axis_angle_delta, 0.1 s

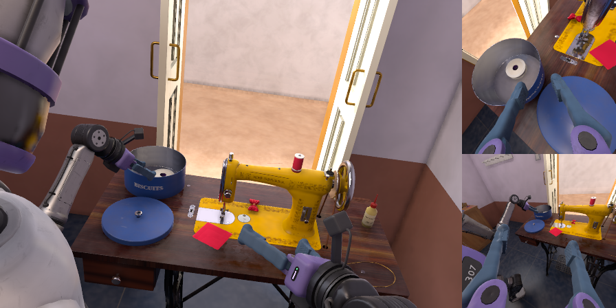R 409 -103 347, 26 93 -25, 85 -35 -40, 100. L 528 478 125, 73 -2 -68, -3 -100 0, 44. Camera 13 -374 753, 62 62 -49, 75 -66 12

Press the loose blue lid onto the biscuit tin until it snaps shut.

right position: 0.0 0.0 0.0
left position: -3.4 -3.0 -1.9; rotation: -0.37 -0.90 -0.23 1.5
